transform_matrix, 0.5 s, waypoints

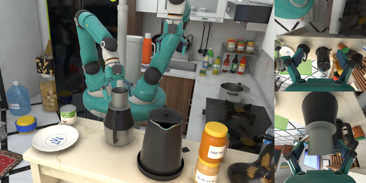R 498 152 1127, 47 40 -79, -64 77 0, 96. L 307 314 1289, 0 0 -100, 0 100 0, 96. Camera 1282 436 1531, -88 -24 -41, -28 96 5
right matrix: -0.602 -0.642 0.474 0.498 -0.506 0.766 0.396 0.152 -0.618 -0.002 -0.786 1.127; gripper: 0.096
left matrix: -1.000 -0.001 0.001 0.307 -0.001 1.000 -0.002 0.314 -0.001 -0.002 -1.000 1.289; gripper: 0.096

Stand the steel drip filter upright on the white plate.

right gripper: 0.060
